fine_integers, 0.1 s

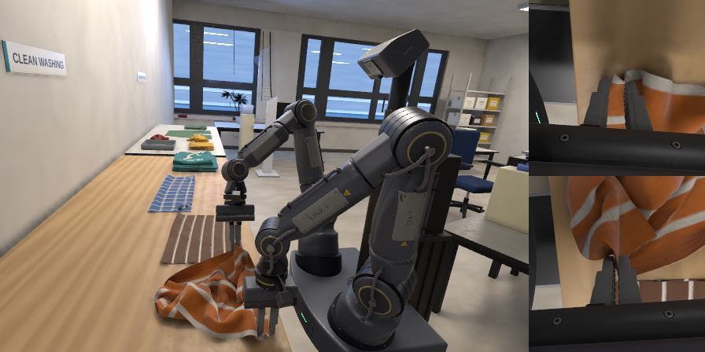R 361 -77 875, 0 37 -93, 100 1 0, 4. L 316 177 814, 0 0 -100, 100 -3 0, 15. Base. Camera 461 694 1318, -21 -94 -28, -98 20 7
36084,-7710,87514,-20024,-20213,-3907,359,31566,17705,81360,-22551,-21869,-16,1470,0,0,0

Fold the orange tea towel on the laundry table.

36095,-7687,87513,-20035,-20199,-3892,149,31852,17773,81210,-22574,-21898,-10,981,-6,25,0
